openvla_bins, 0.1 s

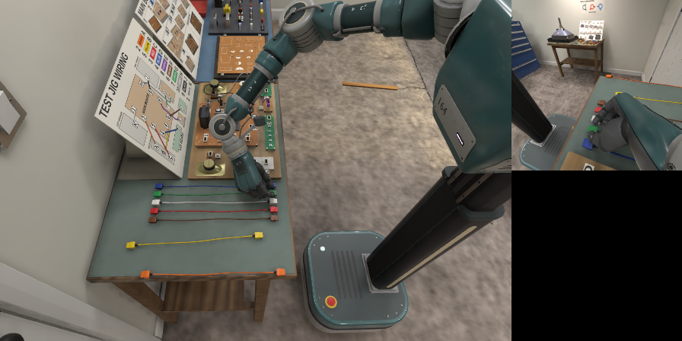R 42 52 869, 59 45 67, 2 82 -57, 5, tips 15 32 124, 16 61 125, 6 44 74, -10 40 66, -22 39 59. Base. Camera 1550, 1 -57 -82

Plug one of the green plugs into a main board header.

128 129 129 128 128 128 14 128 128 128 128 128 128 128 128 128 128 128 128 128 128 128 128 128 128
